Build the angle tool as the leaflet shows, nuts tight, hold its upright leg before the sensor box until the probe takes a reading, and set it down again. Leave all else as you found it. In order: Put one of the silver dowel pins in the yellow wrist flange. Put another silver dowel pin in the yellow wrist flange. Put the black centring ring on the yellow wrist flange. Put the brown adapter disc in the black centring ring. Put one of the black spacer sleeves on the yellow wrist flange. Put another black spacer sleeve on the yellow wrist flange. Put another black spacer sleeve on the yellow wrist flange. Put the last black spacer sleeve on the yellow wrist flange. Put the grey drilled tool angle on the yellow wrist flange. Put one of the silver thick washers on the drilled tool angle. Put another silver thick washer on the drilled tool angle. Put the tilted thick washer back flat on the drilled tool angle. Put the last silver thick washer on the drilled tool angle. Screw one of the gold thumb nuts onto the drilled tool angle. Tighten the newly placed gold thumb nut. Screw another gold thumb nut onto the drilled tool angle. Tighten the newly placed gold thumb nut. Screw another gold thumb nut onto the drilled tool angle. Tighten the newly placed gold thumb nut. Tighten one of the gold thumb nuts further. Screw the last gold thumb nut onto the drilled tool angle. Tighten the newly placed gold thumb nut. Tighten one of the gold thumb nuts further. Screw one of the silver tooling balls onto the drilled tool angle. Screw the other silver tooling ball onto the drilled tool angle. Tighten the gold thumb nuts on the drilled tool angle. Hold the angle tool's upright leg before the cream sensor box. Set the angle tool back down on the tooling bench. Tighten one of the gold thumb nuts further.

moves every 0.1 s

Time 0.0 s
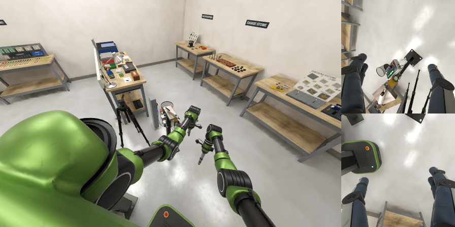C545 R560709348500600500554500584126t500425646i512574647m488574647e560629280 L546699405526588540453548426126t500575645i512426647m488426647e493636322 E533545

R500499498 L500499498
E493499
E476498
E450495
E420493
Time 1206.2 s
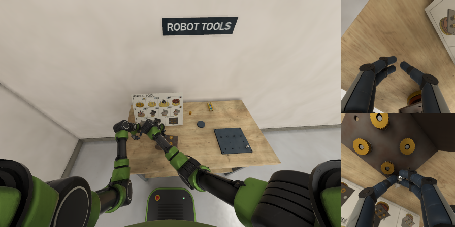C551 R478704354500600500428500430004t500489645i512510645m488512646e523647277 L435708356501600500567500574007t500513646i512489647m488489647e441657258 E500552

hold
hold
Rt500498501i500502501m500501500
Rt500495501i500505501m500504500
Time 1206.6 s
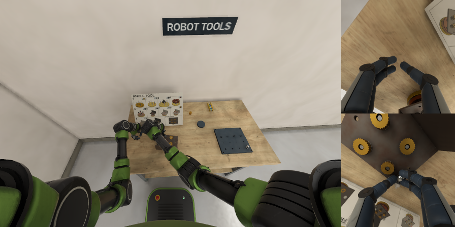C551 R478704354500600500428500430005t500489645i512510646m488512646e523647277 L435708356501600500567500574007t500513646i512489647m488489647e441657258 E500552

Rt500494501i500506501
hold
hold
Ri500501500
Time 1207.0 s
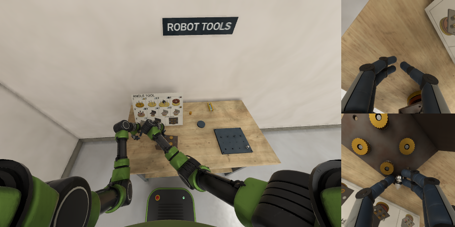C551 R478705354500600500428500430015t500483646i512516647m488515646e523647277 L435708356501600500567500574007t500513646i512489647m488489647e441657258 E500552

hold
hold
hold
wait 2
R501499499500497500500
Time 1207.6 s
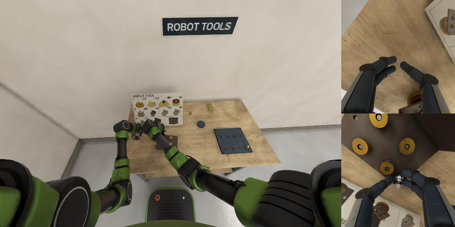C551 R478705354500600500428500430015t500483646i512516647m488515646e523647277 L435708356501600500567500574007t500513646i512489647m488489647e441657258 E500552

R501499500500493500500
R500499500500487499500
R500499500500484499500
R500499499500487499500
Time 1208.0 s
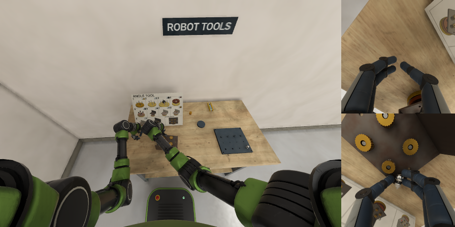C551 R478705354501600500436501423016t500483646i512516647m488515646e524647276 L435708356501600500567500574007t500513646i512489647m488489647e441657258 E500552

R500499499500492500500
hold
hold
R501499499
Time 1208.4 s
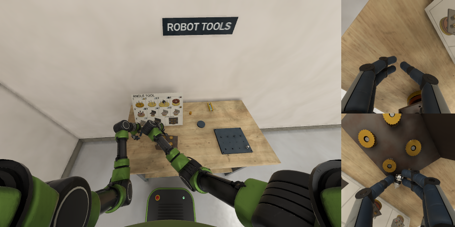C551 R477705354501600500442501419016t500483646i512516647m488515646e525648276 L435708356501600500567500574007t500513646i512489647m488489647e441657258 E500552

hold
hold
hold
hold
R501500499
hold
R501501499
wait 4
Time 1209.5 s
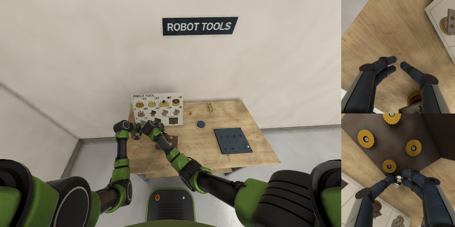C551 R478705354501600500442501419015t500483646i512516647m488515646e525648275 L435708356501600500567500574007t500513646i512489647m488489647e441657258 E500552

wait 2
Rt500502499i500499499
R500499499t500504499i500498499m500499500
Rt500501500i500499500m500501500
Rt500502500i500499500m500499500
Ri500498500m500498500
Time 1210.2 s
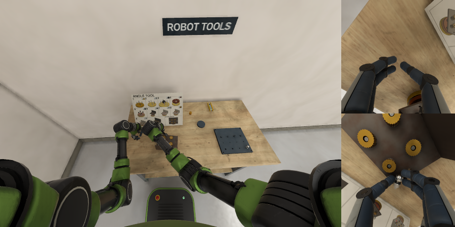C551 R477705354501600500442501419012t500485645i512515646m488515646e525648276 L435708356501600500567500574007t500513646i512489647m488489647e441657258 E500552

Rt500502499
Rt500500501i500501500m500501500
Rt500502500i500499500m500499500
Rt500500501
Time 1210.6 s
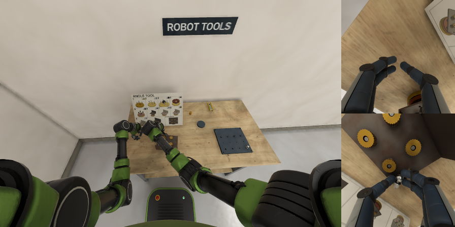C551 R477705354501600500442501419011t500486645i512514646m488514646e525648276 L435708356501600500567500574007t500513646i512489647m488489647e441657258 E500552

R501499498t500502499
Rt500500501
Rt500503499m500499500
Rt500503499i500499500
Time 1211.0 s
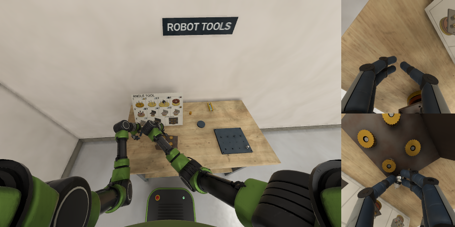C551 R477705354501600500442501419010t500487646i512513646m488514646e525648275 L435708356501600500567500574007t500513646i512489647m488489647e441657258 E500552

R501500499i500498500m500498500
hold
hold
R501500499
